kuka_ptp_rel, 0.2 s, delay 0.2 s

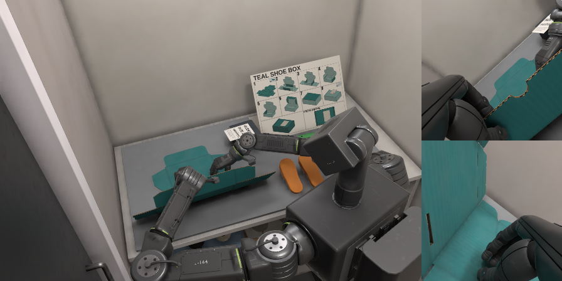R joints 61 16 -67 56 106 -48 -54, 611 25 32, -1 33 -94, 34 89 31, 9, tips 12 26 105, 17 48 105, 4 48 106, -10 49 102, -23 50 92. L joints 82 64 -79 123 56 -60 48, 524 193 199, 17 -5 -98, -94 31 -17, 0, tips 14 -25 104, 17 -35 103, 4 -34 102, -10 -38 102, -22 -38 91. Torso joints 728. Base. Camera -301 579 1203, 64 -38 -67, -57 -81 -9

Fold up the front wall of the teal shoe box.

R: PTP_REL {A1 1.22, A2 1.57, A3 -0.05, A4 3.16, A5 -0.86, A6 -0.53, A7 3.19}
R: GRIP(7.3)
R: SET_thumb({thumb_x 2.3, thumb_y 7.5, thumb_z -1.0})
L: PTP_REL {A1 -5.30, A2 4.55, A3 -1.16, A4 4.10, A5 -10.31, A6 5.09, A7 5.34}
